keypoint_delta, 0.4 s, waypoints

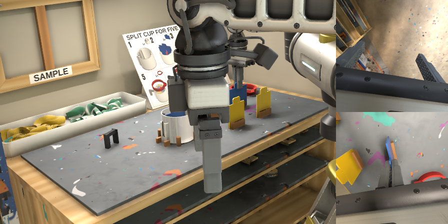R 211 421 1422, 0 100 0, -63 0 77, 2. L 34 257 522, 0 100 0, 4 0 -100, 110. Base. Camera 1377, -2 33 94, 100 7 0

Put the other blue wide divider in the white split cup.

R492463492497499503503499496 L500500500 B500500500
